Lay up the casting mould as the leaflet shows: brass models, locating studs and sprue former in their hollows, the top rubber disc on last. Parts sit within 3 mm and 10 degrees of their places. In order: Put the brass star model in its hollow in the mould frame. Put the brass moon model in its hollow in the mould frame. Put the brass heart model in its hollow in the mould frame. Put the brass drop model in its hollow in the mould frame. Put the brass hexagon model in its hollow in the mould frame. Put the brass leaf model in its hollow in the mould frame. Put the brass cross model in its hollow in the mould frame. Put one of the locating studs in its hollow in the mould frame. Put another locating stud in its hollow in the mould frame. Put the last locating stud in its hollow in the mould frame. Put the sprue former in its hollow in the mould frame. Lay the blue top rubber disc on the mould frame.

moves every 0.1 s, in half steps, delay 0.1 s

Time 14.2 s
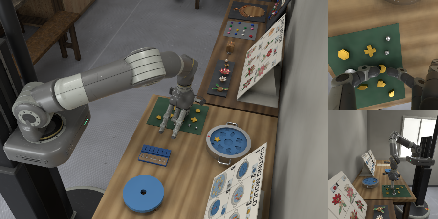C543 R515778524496600493449492414015t500479658i530624658m500518660r470625657e484653454

hold
hold
Rt500504500i500501499m500496500
Rt500505500m500495500
Rm500495500
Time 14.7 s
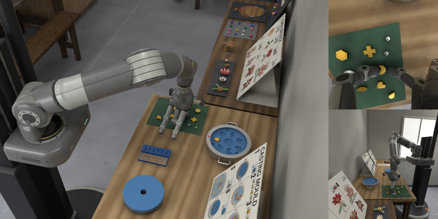C543 R515779524496600494449492414014t500480658i530624658m500517660r470625657e484654454

Rt500504500m500495500
R500500500t500500499i500501499m500497498r500498501
Ri500498501r500494505
Rt500501498i500497503r500493506
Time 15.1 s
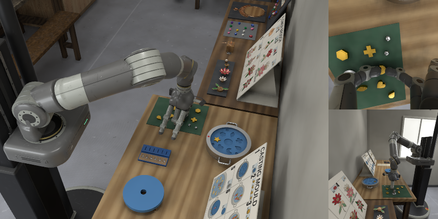C543 R515779524496600494449493414009t500482659i530623659m500514661r470624657e484654454

Rt500501499i500497503
Ri500499501r500493505
Rr500493505
hold
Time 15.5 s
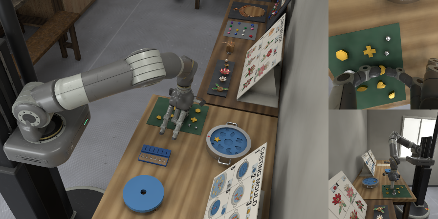C543 R515779524496600494449492414009t500482658i530618663m500514660r470617663e484654454

R500498500
R500486500
R504470496500502500500
R517460481500510500500e492482480
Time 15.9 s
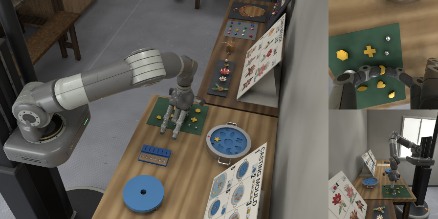C543 R515778524496600494449492414009t500482658i530617663m500514660r470612667e484653454

R535458461499520501500e491482470
R558462439499532501500e491484464
R574468424500540500500e492490460
R579478415500542500500
